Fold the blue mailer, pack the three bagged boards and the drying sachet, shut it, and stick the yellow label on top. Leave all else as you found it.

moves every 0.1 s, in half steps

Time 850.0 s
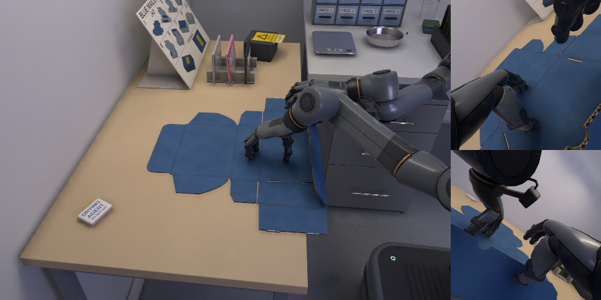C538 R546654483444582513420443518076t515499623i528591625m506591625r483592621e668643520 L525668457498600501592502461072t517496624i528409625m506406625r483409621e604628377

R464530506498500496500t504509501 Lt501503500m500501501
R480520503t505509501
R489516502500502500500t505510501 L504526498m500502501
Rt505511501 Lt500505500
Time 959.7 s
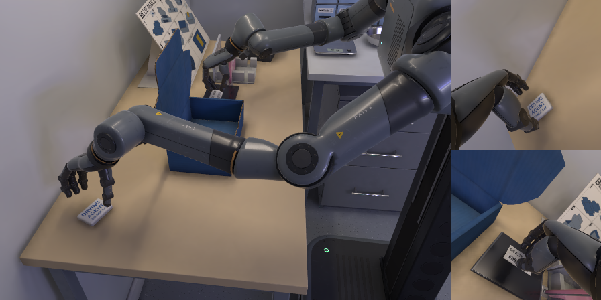C538 R486660533498600500402498517014t517526624i525562625m506551625r486563621e595622561 L419657411487598483584502446069t516496623i527411625m506411625r484411621e531612381

Rt500507499i499493499r500495500
Rt500506500i499494500r500495500
Rr500495500
Rt500504500i500495500r500495500
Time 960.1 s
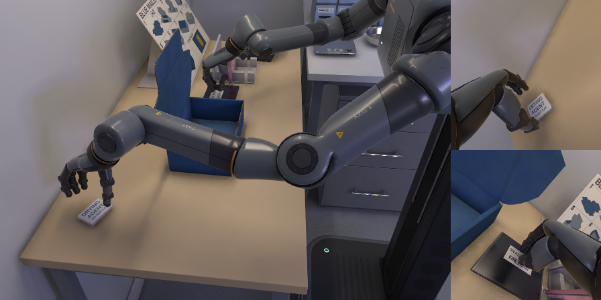C538 R486660533498600500402498517003t517533624i524555625m506551624r487556621e595622561 L419657411487598483584502446069t516496623i527411625m506411625r484411621e531612381

Rt500501500i500504500m500508500r500503500
Rt500494500i501506499m500510500r499509500
Rt500488500i502517500m500514500r499515500
Rt500483500i502521500m500515500r498517500
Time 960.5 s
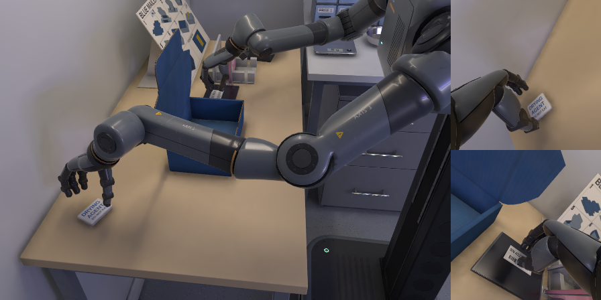C538 R486660533498600500402498517022t517526624i525565625m506564624r486567621e595622561 L419657411487598483584502446069t516496623i527411625m506411625r484411621e531612381

Rt500482500i501515500m500517500r498518500
Rt500482500i502518500m500518501r499513501
Rt500483500i502518500m500521501r499516500
Rt500485500i502520500m500516501r498519500
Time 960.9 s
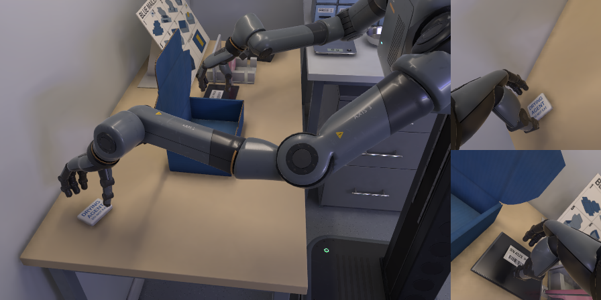C538 R486660533498600500402498517068t517504624i527589625m506588625r484587622e595622561 L419657411487598483584502446069t516496623i527411625m506411625r484411621e531612381

Rt500484499i501515500m500520499r498518500
Rt501484497i501515497m500516499r498519498
R503502500t500498500i500501500m500504499r500501499
R504508501t500497500i500502500m500502500r500502500
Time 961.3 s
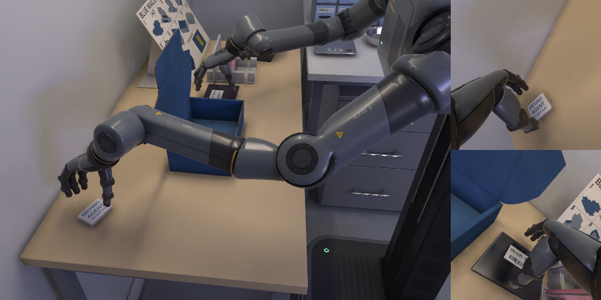C538 R486660533498600500402498517095t517491623i529602624m506602625r482603621e596622561 L419657411487598483584502446069t516496623i527411625m506411625r484411621e531612381

R507514500t500494498i501506498m500507498r500505499
R510518500t500487494i501513494m500514495r499513495
R510522500t500489495i501512494
R510524500t500494496r499506496
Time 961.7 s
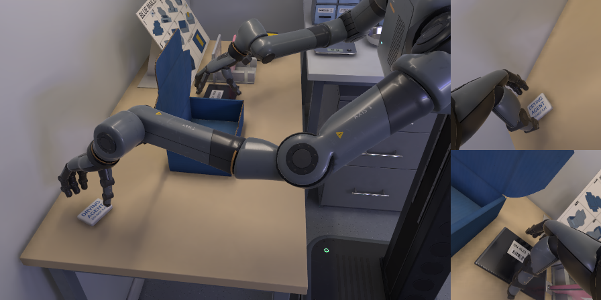C538 R488665533498600500402498517096t517479618i530612621m506615620r481614617e598623561 L419657411487598483584502446069t516496623i527411625m506411625r484411621e531612381

R508522499500502500500i501507496
R506522499
R503520500
R502516501
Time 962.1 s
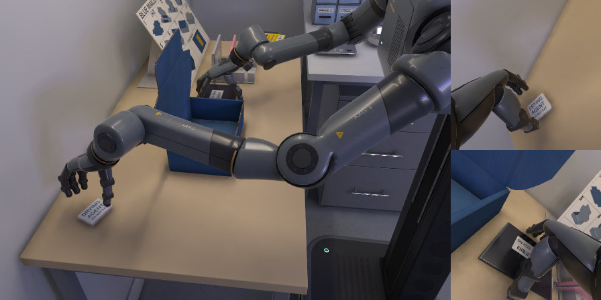C538 R489669533498600500402498518096t517479617i530614620m506616620r481616616e599624559 L419657411487598483584502446069t516496623i527411625m506411625r484411621e531612381

R500510500
hold
hold
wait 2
R500502500
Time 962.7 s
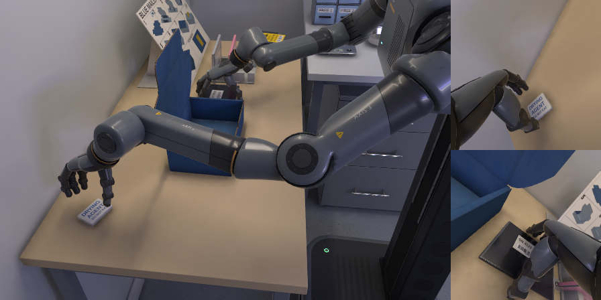C538 R489670533498600500402498518096t517479617i530614620m506616620r481616616e599625559 L419657411487598483584502446069t516496623i527411625m506411625r484411621e531612381

hold
R502504501
R502506501
R500508500
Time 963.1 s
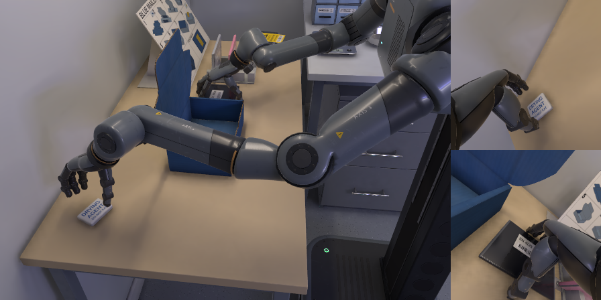C538 R489671533498600500402498518096t517479617i530614620m506616620r481616616e600625559 L419657411487598483584502446069t516496623i527411625m506411625r484411621e531612381

R500508500i500504497
R500506500i501505496
R500508500i500504497
R500500500
Ri500503498
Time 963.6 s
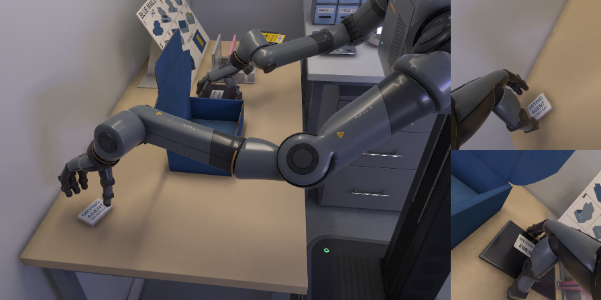C538 R489671533498600500402498518096t517479617i530615620m506617619r481616616e600625559 L419657411487598483584502446069t516496623i527411625m506411625r484411621e531612382

hold
hold
Rt501498500
hold
Rt500504503i499488505m500495503r500497502
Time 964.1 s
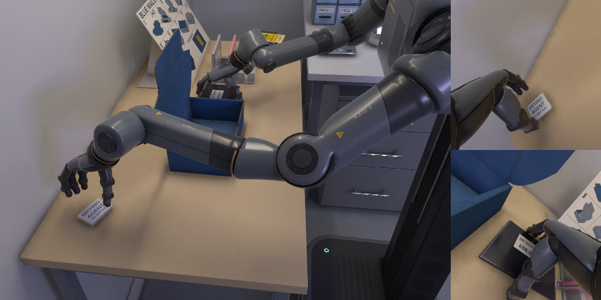C538 R489671533498600500402498518096t517477617i530614620m506616619r481616616e600625559 L419657411487598483584502446069t516496623i527411625m506411625r484411621e531612381

Rt500504502r500496503
Rt500503501i499494502m500494503
Rt500500499m500494503r500496503
Rt500495498m500494503r501495503
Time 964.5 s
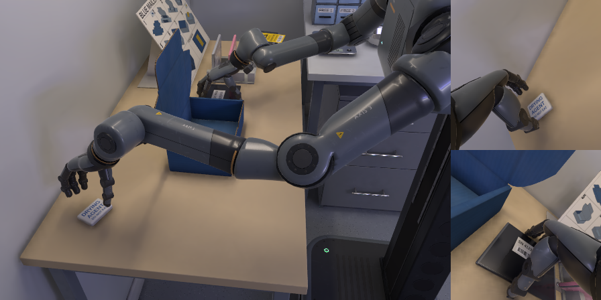C538 R489671533497600501402497518096t517479618i529605624m506613622r482612619e600625559 L419657411487598483584502446069t516496623i527411625m506411625r484411621e531612381

Rm500493502r501494502
Rm500492502r501494501
Rt500499499r500495500
Rt500498499r501494500
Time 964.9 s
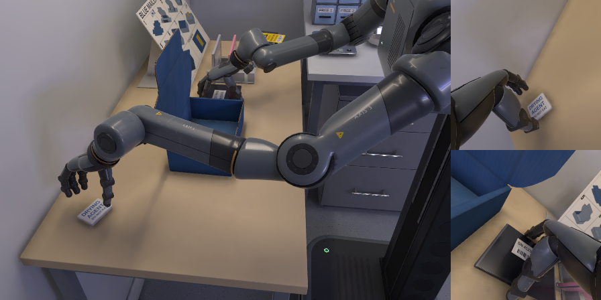C538 R488671533496600501402496518096t517474616i529603625m506610623r482603621e600625559 L419657411487598483584502446069t516496623i527411625m506411625r484411621e531612381

Rm500494501r501494500
Rr501494500
Rr501494500
Rt500499499m500499500r501494500
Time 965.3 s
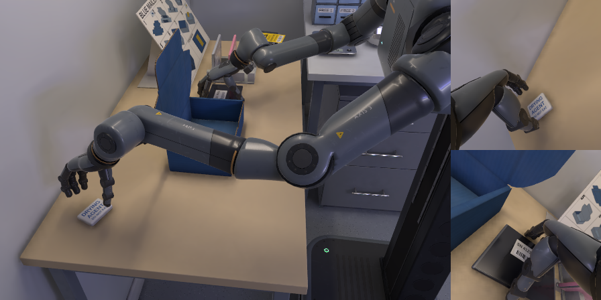C538 R489671533496600501402496518096t517472615i529602625m506609623r483597621e600625559 L419657411487598483584502446069t516496623i527411625m506411625r484411621e531612381

Rt500503501i500499500r500504500
Rt500507504i500497501m500498501
Rt500506504i500498501
hold
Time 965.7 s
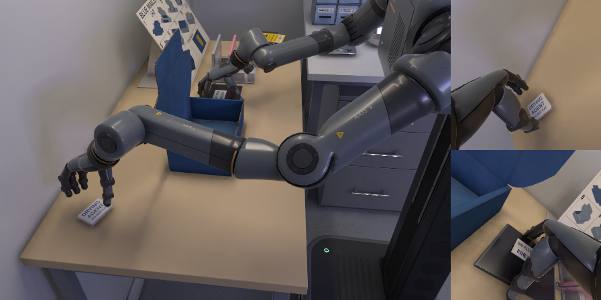C538 R489671533497600501402496518096t517476617i529601625m506610623r483601621e600625559 L419657411487598483584502446069t516496623i527411625m506411625r484411621e531612382

Rt500508503i499493501m500489502r500498500
Rt500508502i499489501r500497501
hold
Rt500510503i500493500m500493500r500498501
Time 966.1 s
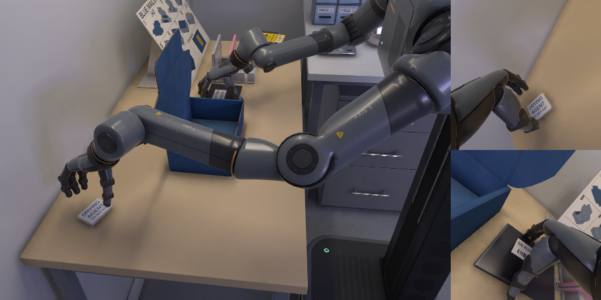C538 R489670533496600501402496518096t517477616i528599625m506605624r483600621e600625559 L419657411487598483584502446069t516496623i527411625m506411625r484411621e531612381

Rm500494501
Rt500509504m500496501r500499500
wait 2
Rt500505504i500495501m500498500
R503508500t500500501i500499500m500499500r500499500
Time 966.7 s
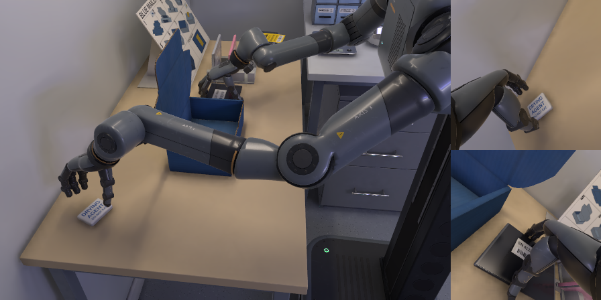C538 R489670533497600501402497518096t517478616i528599624m506604624r483600621e600625559 L419657411487598483584502446069t516496623i527411625m506411625r484411621e531612381

R503506500t500499499i500501500m500501500r500501500
R503504500t500499498i500501500m500501500r500502500
R503500500i500501500
R503498500
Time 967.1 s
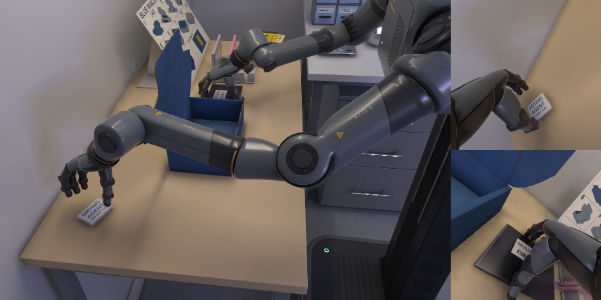C538 R489670533497600501402497518096t517476614i529601624m506606623r482602621e600625559 L419657411487598483584502446069t516496623i527411625m506411625r484411621e531612382

R503496500t500501500
Rt500503502
R503496500t500503503
R504498501t500503504
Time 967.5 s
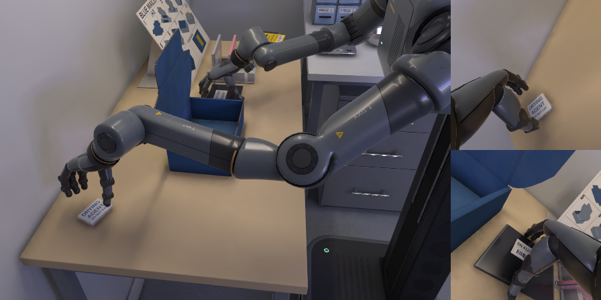C538 R490670533498600500402498518096t517478616i529601624m506606624r482602621e600625559 L419657411487598483584502446069t516496623i527411625m506411625r484411621e531612381

R506500499t500504503
R506502499
R504502501
R504502501
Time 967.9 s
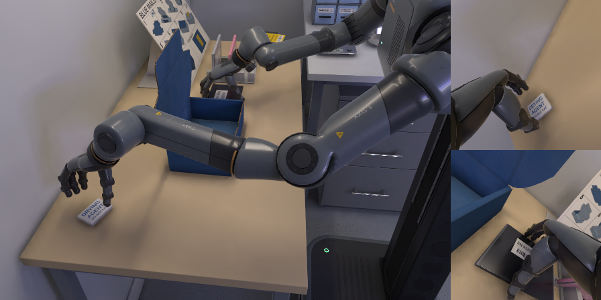C538 R490670533498600500402498518096t517480618i529602623m506606624r482602621e601625559 L419657411487598483584502446069t516496623i527411625m506411625r484411621e531611381

Ri500498501
hold
Rt500501500i500497501
Ri500496501r500499500
Rt500498498i502515493m500511495r499512496
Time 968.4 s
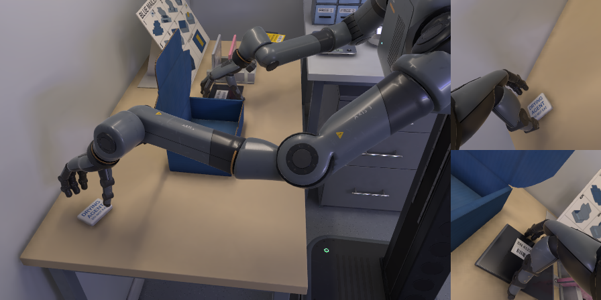C538 R491670533498600500402498518096t517480618i529602624m506606623r482602621e601625559 L419657411487598483584502446069t516496623i527411625m506411625r484411621e531612381

Rt500489495i502522488m500514493r498515493
Rt500483490i503526483m500520488r498523487
Rt500485489i502515488m500512491r498515490
Rt500492493m500511491
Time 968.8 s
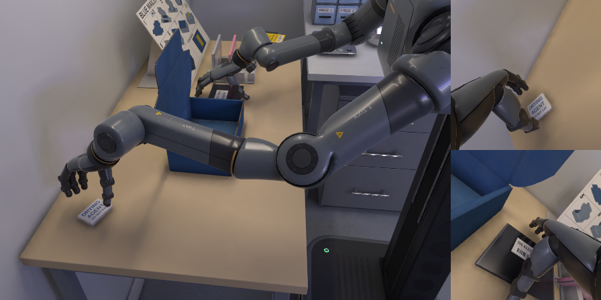C538 R491670533498600500402498518096t517464608i532629607m506626611r480626608e601625559 L419657411487598483584502446069t516496623i527411625m506411625r484411621e531612381

Rr499506494
hold
hold
Rr500501499
Rt500502501i500498503m500497503r500498503
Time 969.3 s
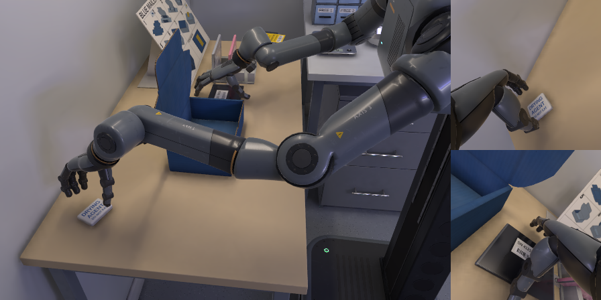C538 R491670533498600500402498518096t517464607i532630606m506631607r480631604e601625559 L419657411487598483584502446069t516496623i527411625m506411625r484411621e531612381

R500498500t500506505i499492507m500492507r501492507
R502498501t500511509i499488510m500488510r501488510
R503496500t500511508i498487510m500488509r501487509
R503496500500498500500t500511507i499489508m500489508r501489508
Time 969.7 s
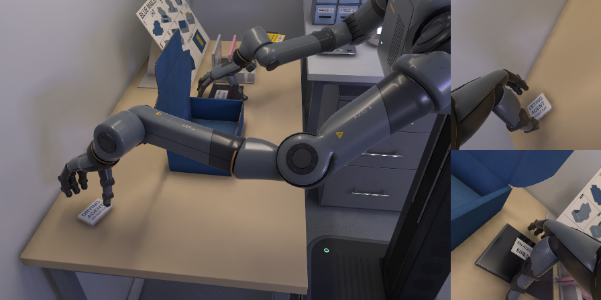C538 R491670533498600500402498518096t517472614i531621615m506622616r481621612e601625560 L419657411487598483584502446069t516496623i527411625m506411625r484411621e531612381

R503494500t500509504i499493504m500495503r500495503
R504494501t500503502m500499500r500496502
R504494501t500496498i500496502m500499500r500498501
R503496500t500494497i500500501m500498502r500499501
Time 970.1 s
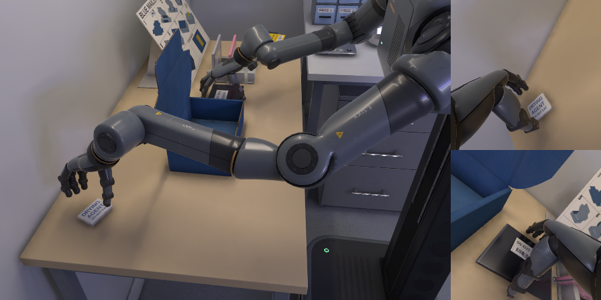C538 R492669533498600500402498517096t517480619i530611620m506615620r481613617e602624560 L419657411487598483584502446069t516496623i527411625m506411625r484411621e531612381

R503496500500498500500t500499498
R503496500t500502500i500500499
Rt500504501m500499500
R500498500t500501500i500499500
